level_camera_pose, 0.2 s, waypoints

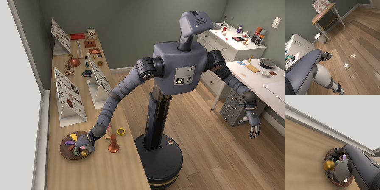R -273 1014 632, 1 100 0, -100 1 3, 29, tips 16 22 124, 24 67 126, 7 66 125, -11 43 56, -22 42 50. L 738 918 782, 0 100 0, -32 0 95, 96, tips 15 12 123, 21 -106 124, 4 -106 125, -13 -107 122, -28 -104 102. Base. Camera 1890, 5 65 76, 100 -7 0
R432753408501600500400501503029t500500500i500500500m500500500r500500500l500500500 L685729446500600500468500595096t500500500i500500500m500500500r500500500l500500500 B500500500

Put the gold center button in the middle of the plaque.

R424756415500600500400500505015t501509498i499495499m500496499 L685730445
